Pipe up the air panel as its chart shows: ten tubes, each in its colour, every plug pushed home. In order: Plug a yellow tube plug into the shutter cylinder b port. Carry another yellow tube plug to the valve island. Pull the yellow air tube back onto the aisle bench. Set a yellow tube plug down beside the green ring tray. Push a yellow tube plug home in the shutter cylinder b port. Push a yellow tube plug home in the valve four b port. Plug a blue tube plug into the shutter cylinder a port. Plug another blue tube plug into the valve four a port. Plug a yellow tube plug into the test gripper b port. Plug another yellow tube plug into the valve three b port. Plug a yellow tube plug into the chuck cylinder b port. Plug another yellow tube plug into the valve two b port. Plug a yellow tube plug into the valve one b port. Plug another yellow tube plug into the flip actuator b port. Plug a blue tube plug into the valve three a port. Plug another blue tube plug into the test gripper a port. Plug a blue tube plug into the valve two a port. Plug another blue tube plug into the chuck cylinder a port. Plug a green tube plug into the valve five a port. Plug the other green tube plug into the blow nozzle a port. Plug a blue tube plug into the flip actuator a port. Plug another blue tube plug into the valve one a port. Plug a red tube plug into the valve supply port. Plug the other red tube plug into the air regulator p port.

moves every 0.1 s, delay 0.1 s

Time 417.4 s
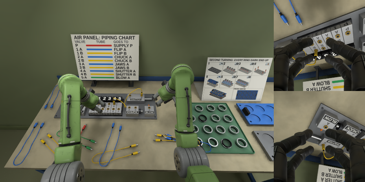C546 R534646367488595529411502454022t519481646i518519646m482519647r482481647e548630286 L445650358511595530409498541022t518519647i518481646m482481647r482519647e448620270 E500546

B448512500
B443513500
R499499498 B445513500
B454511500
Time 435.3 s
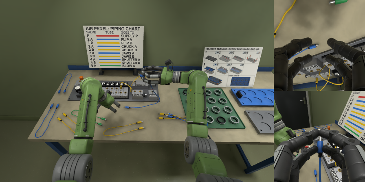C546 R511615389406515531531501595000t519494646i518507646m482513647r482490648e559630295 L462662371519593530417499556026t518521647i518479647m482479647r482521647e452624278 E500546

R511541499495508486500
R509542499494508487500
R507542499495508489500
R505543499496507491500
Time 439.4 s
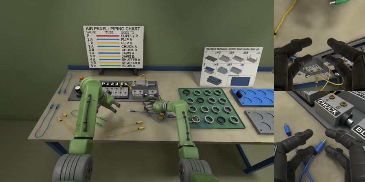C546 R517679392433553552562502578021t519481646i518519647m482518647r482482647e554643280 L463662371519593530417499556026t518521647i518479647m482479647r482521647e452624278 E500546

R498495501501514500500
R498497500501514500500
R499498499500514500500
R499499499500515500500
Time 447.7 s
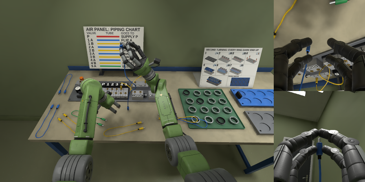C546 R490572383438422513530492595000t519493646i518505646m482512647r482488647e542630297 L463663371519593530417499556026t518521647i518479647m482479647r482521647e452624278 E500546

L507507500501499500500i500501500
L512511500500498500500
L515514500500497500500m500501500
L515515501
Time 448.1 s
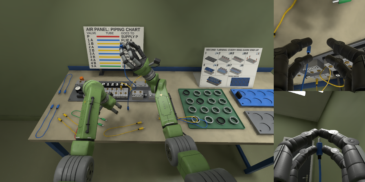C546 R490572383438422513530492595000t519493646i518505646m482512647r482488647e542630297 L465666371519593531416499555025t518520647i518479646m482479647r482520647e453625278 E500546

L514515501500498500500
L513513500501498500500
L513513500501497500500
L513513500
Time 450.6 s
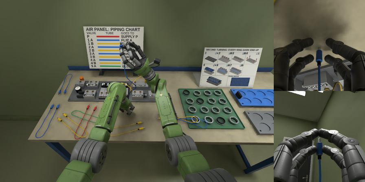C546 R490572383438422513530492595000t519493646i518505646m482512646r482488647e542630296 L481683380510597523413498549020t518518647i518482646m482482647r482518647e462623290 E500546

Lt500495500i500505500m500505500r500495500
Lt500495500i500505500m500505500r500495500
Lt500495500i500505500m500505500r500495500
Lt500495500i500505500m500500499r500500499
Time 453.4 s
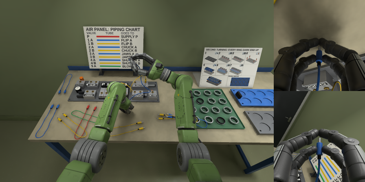C546 R497592388409476533541442570000t519493646i518505646m482511646r482488647e552633292 L481682380510597523413497549000t518505646i518492646m482488647r482512646e462623290 E500546

R504510501510506484500 L499495499
R504511501510506484500 L498494499
R503512501510505484500 L498493498501499499500
R503511501511505485500 L497492497
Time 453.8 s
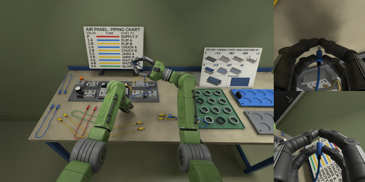C546 R498597389408491539532424557000t519493646i518505646m482511646r482488647e553633291 L481680379510597524412498548000t518505646i518492646m482488647r482512646e461623290 E500546

R503510501511504485500 L497491497
R504510500511504484500 L497490497
R504509501511503484500 L497490497500499500500
R503510501511503485500 L497491498
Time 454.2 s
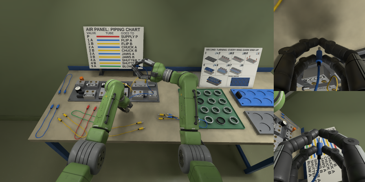C546 R500603390410505544516411542000t519493646i518505646m482511646r482488647e553633290 L479676379511596524412498547000t518505646i518492646m482488647r482512646e461622289 E500546

R503510501511503485500 L497491498500499499500
R502510501511502484500 L497491497
R502510501510502484500 L496492497
R502510501510501484500 L496492498501500500500
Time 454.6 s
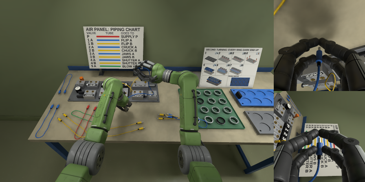C546 R501608391415517549496404527000t519493646i518505646m482511646r482488647e553634290 L478673378511596525411499546000t518505646i518492646m482488647r482512646e460622288 E500546

R502511501510501484500 L496492498
R502510501510501483500 L496492498
R502510500510500483500 L496493498
R502510501510500483500 L496493497
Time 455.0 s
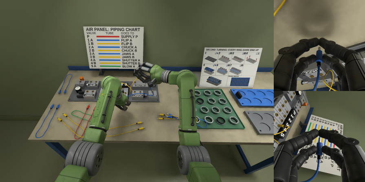C546 R502614392422531554471405511000t519493646i518505646m482511646r482488647e552634289 L477669378511596525411498546000t518505646i518492646m482488647r482512646e459621287 E500546

R501512501509500483500 L496493497500499500500
R501511501508499483500 L496493497
R501511501508499483500 L495493497
R502511501508499482500 L495494497
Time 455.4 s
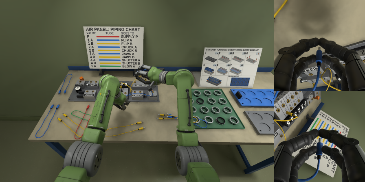C546 R503619394429541557451413501000t519493646i518505646m482511646r482488647e550634289 L475667377511596526411498545000t518505646i518492646m482488647r482512646e459621287 E500546

R502513501507498482500 L495494497501499499500
R501512502506498482500 L495493497
R501513502505498482500 L494493497
R501512502505498481500 L494494497
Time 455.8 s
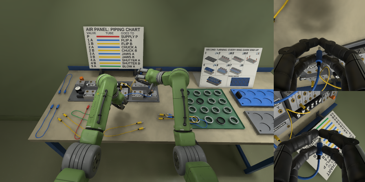C546 R504625395439552560430429491000t519493646i518505646m482511646r482488647e548634290 L473665376512596527410499544000t518505646i518492646m482488647r482512646e458620286 E500546

R501514502505498481500 L494494497500499500500
R501514502504498482500 L494494497
R501515501503498481500 L494494496500499500500
R501514502502497481500 L494494496500499500500
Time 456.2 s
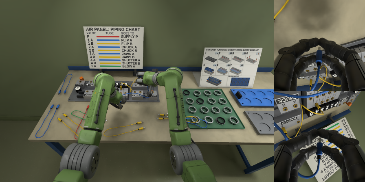C546 R506632396452563562415450485000t519493646i518505646m482511646r482488647e546633290 L470663375511596527410499543000t518505646i518492646m482488647r482512646e457620285 E500546

R500515502501496481500 L494494497
R500515502501496481500 L495495498500499500500
R500515502500496481500 L496496498
R501515503499496482500 L496496497500499500500
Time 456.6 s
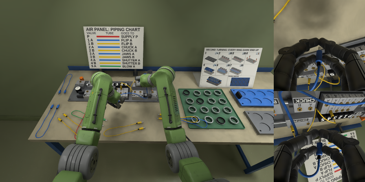C546 R506639398468573561405476479000t519493646i518505646m482511646r482488647e542632292 L468661375511596527409499542000t518505646i518492646m482488647r482512646e456619284 E500546

R500515503498496483500 L497496497
R500514502497496485500 L497497498
R500510501497496488500 L497497498
R501508500498497492500 L497497498501499500500
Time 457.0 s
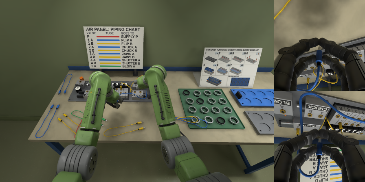C546 R507646399482581556404497473000t519493646i518505646m482511646r482488647e538629295 L467659374511596527409499541000t518505646i518492646m482488647r482512646e456619284 E500546

R500504499499498495500
hold
R501499498500500500500
hold
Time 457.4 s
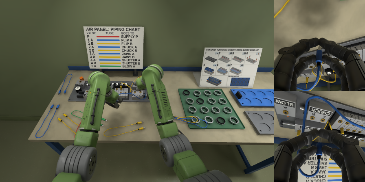C546 R507648399486582555404503471000t519493646i518505646m482511646r482488647e537628296 L466659374511595528409498541000t518505646i518492646m482488647r482512646e456619283 E500546

hold
R500499499
hold
R500499499 L500499498
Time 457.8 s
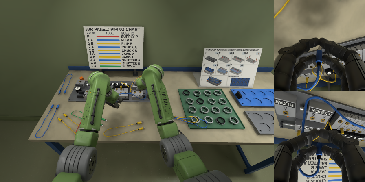C546 R507648399485582555404502471000t519493646i518505646m482511646r482488647e537628296 L466659374511595528409498541000t518505646i518492646m482488647r482512646e456619283 E500546

hold
hold
B502500500
B503500500
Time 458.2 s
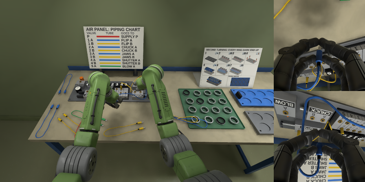C546 R507648399485582555404502471000t519493646i518505646m482511646r482488647e537628296 L466659374511595528409498541000t518505646i518492646m482488647r482512646e456619283 E500546

B504500500
B505500500
B507500500
B508500500
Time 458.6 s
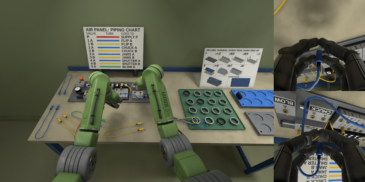C546 R507648399485582555404502471000t519493646i518505646m482511646r482488647e537628296 L466659374511595528409498541000t518505646i518492646m482488647r482512646e456619283 E500546

B508500500
B509500500
B510500500
B510500500
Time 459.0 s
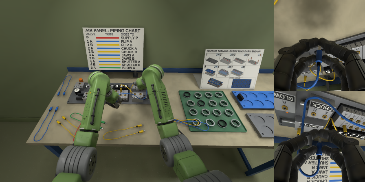C546 R507648399485582555404502471000t519493646i518505646m482511646r482488647e537628296 L466659374511595528409498541000t518505646i518492646m482488647r482512646e456619283 E500546

B510500500
B511500500
B511500500
B511500500
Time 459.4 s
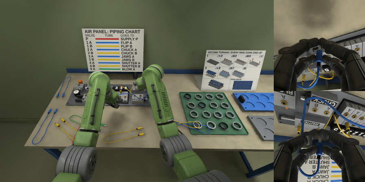C546 R507648399485582555404502471000t519493646i518505646m482511646r482488647e537628295 L466659374511595528409498541000t518505646i518492646m482488647r482512646e456619283 E500546

B511500500
B511500500
B510500500
B510500500
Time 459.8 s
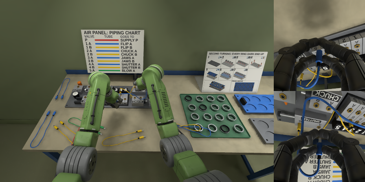C546 R507648399485582555404502471000t519493646i518505646m482511646r482488647e537628295 L466659373511595528409498541000t518505646i518492646m482488647r482512646e456619282 E500546

B509500500
B508500500
B507500500
B507500500
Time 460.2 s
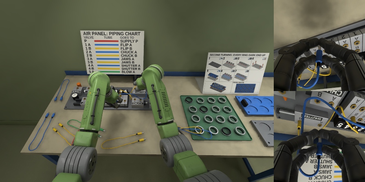C546 R507648399485582555404502471000t519493646i518505646m482511646r482488647e537628295 L466659373511595528409498541000t518505646i518492646m482488647r482512646e456619282 E500546

B506500500
B504500500
B503500500
hold
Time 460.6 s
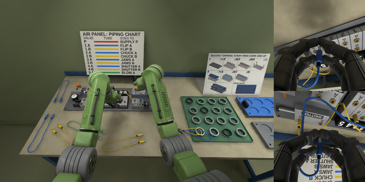C546 R507648399485582555404502471000t519493646i518505646m482511646r482488647e537628295 L466659373511595528409498541000t518505646i518492646m482488647r482512646e456619282 E500546

hold
B501500500
B503500500
B504500500
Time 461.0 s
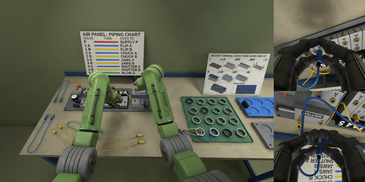C546 R507648399485582555404502471000t519493646i518505646m482511646r482488647e537628296 L466659374511595528409498541000t518505646i518492646m482488647r482512646e456619283 E500546

B506500500
B508500500
B509500500
B509500500
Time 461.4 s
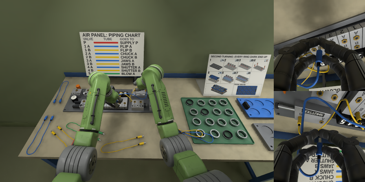C546 R507648399485582555404502471000t519493646i518505646m482511646r482488647e537628296 L466659374511595528409498541000t518505646i518492646m482488647r482512646e456619283 E500546

B510500500
B511500500
B510500500
B510500500
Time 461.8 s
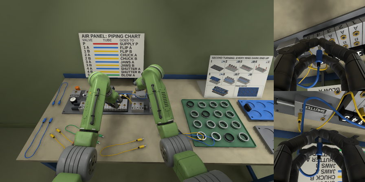C546 R507648399485582555404502471000t519493646i518505646m482511646r482488647e537628296 L466659374511595528409498541000t518505646i518492646m482488646r482512646e456619283 E500546

B510500500
B509500500
B507500500
B506500500
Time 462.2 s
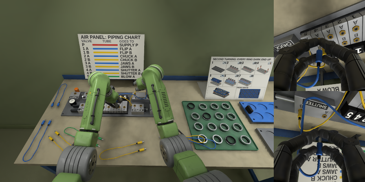C546 R507648399485582555404502471000t519493646i518505646m482511646r482488647e537628295 L466659373511595528409498541000t518505646i518492646m482488646r482512646e456619282 E500546

B504500500
hold
hold
hold
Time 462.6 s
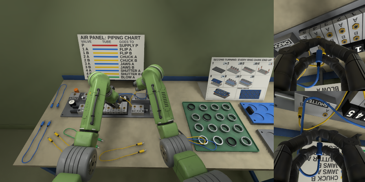C546 R507648399485582555404502471000t519493646i518505646m482511646r482488647e537628295 L466659373511595528409498541000t518505646i518492646m482488646r482512646e456619283 E500546

L501501499502500499500
L502504501504500498500
L503507502506500497500
L503508503507500497500
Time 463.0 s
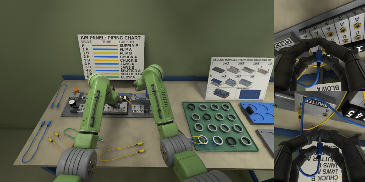C546 R507648399485582555404502471000t519493646i518505646m482511646r482488647e537628296 L467660374513594531409499541000t518505646i518492646m482488646r482512646e455621282 E500546

L503509502507500497500
L502508501506500498500
L502509499504500498500
L501509500503500498500
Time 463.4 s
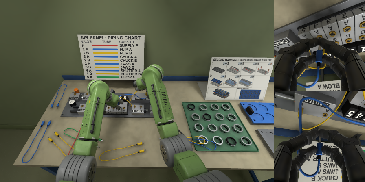C546 R507648399485582555404502471000t519493646i518505646m482511646r482488647e537628296 L468664376516591539409498541000t518505646i518492646m482488646r482512646e455625278 E500546

L501510499502500499500
L501510499
L501508499
L500506499
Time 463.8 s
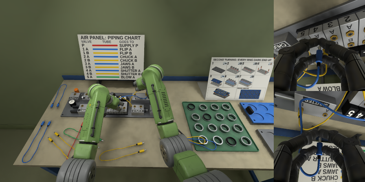C546 R507648399485582555404502471000t519493646i518505646m482511646r482488647e537628296 L468669376517590541409499541000t518505646i518492646m482488646r482512646e455628276 E500546

hold
hold
hold
hold
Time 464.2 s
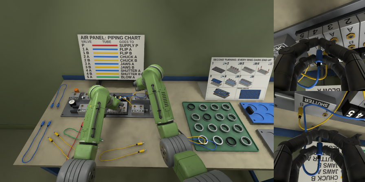C546 R507648399485582555404502471000t519493646i518505646m482511646r482488647e537628296 L468670376517590541409499541000t518505646i518492646m482488646r482512646e454628276 E500546

hold
L501499500
hold
L501499499
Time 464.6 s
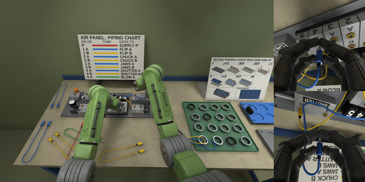C546 R507648399485582555404502471000t519493646i518505646m482511646r482488647e537628296 L468670376517590541409499541000t518505646i518492646m482488646r482512646e454628276 E500546

hold
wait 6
L501500500
L501501501
L500503500
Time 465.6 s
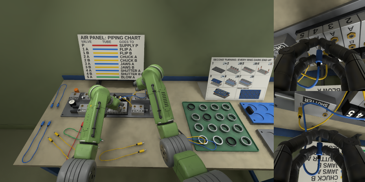C546 R507648399485582555404502471000t519493646i518505646m482511646r482488647e537628296 L468670376517590541409499541000t518505646i518492646m482488646r482512646e455628276 E500546

L500504499
L500504498
L500502499
L500502499
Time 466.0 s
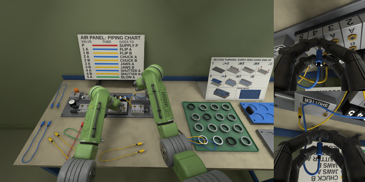C546 R507648399485582555404502471000t519493646i518505646m482511646r482488647e537628296 L468672376517590541409499541000t518505646i518492646m482488646r482512646e455629276 E500546

L501502499
hold
hold
hold
